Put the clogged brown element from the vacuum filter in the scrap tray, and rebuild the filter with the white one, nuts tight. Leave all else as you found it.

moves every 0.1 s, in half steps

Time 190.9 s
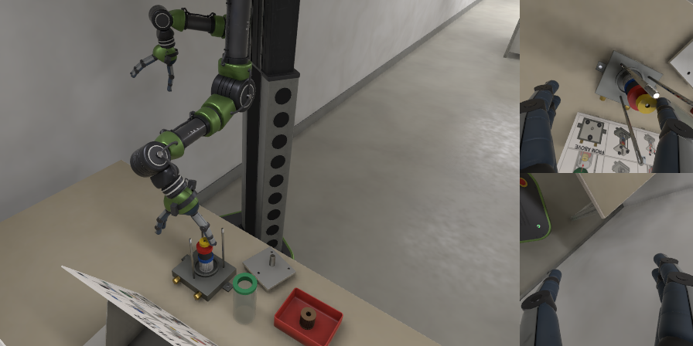C537 R404654597452585480422447467126t500425646i512574647m488574647e496606636 L458690429500600501595500469126t500581642i512426647m488426646e486622507

L436500498t500493504
L445500532t500490505
L466500559t500487506
L500500569t500488505
L532500562t500492503
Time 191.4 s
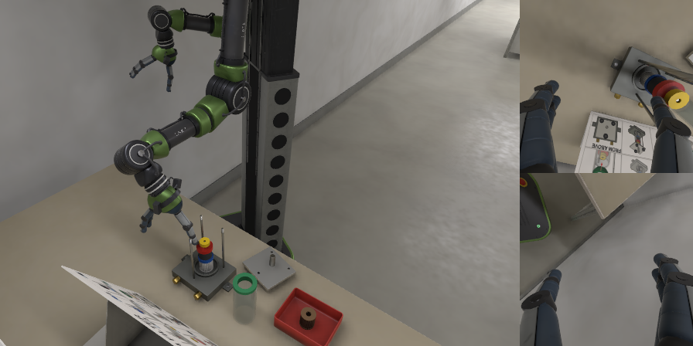C537 R403655597452585480421448467126t500425646i512574647m488574647e496606635 L449690433501600500594500467126t500573646i512426647m488426646e485622507

L552496530t500501500
L558498501t500504498
L547500468t500505498
L527502450
L496500444
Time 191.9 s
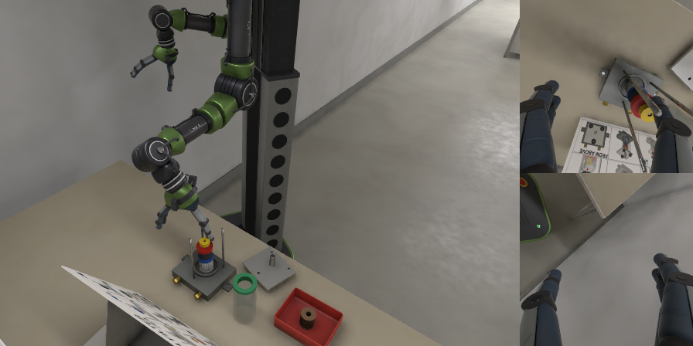C537 R404654597452585480422448467126t500425646i512574647m488574647e496606636 L459690434500600501595500468126t500575646i512426647m488426646e488622511

L466498446t500501500
L445500469
L436500498t500493503
L445500532t500489505
L466500557t500486506
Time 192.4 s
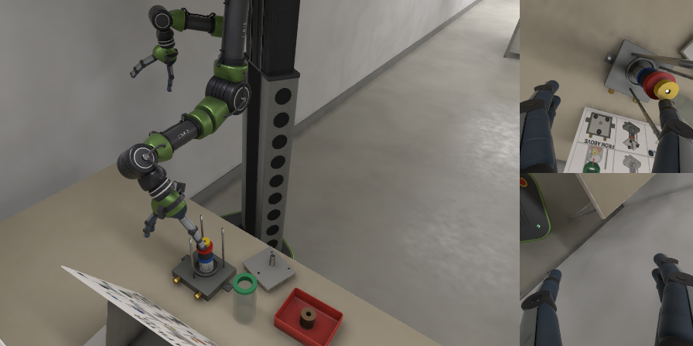C537 R404654596452585480421448467126t500425646i512574647m488574647e496606636 L450690427500600500594500467126t500582642i512426647m488426646e483622504

L502500570t500487505
L533500566
L534498541t500501500
Lt500505499
hold
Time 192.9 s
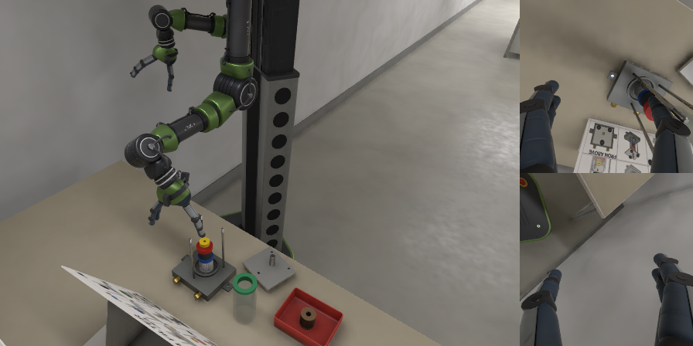C537 R404655598452585480421448467126t500425646i512574647m488574647e496606636 L453690438500600500595500467126t500572647i512426647m488426646e488622512

L500500500
hold
hold
L524498490
L545498476
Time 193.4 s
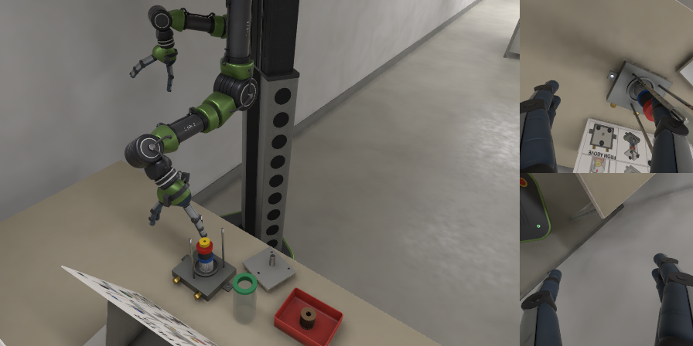C537 R404655597452585480421448467126t500425646i512574647m488574647e496606636 L453690438500600500595500468126t500575646i512426647m488426646e489622512

L541500454
L517500442
L481500446t500500499
L451498454
L431500471t500494502
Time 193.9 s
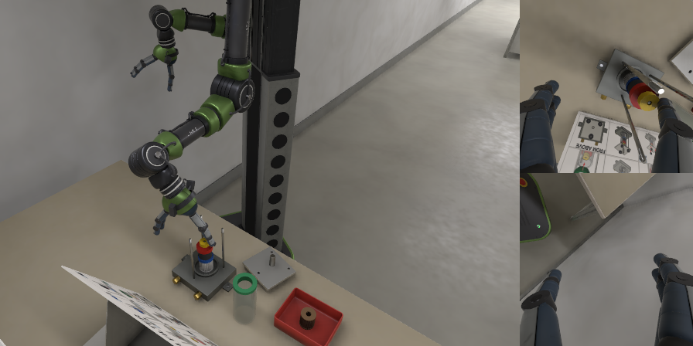C537 R404654597451585480422447467126t500425646i512574647m488574647e496606636 L457690429500600500595500469126t500584641i512426647m488426646e485622506

L428500491t500489505
L446500528t500487506
L475498557t500491504
L515496569t500499501
L548498562t500502499
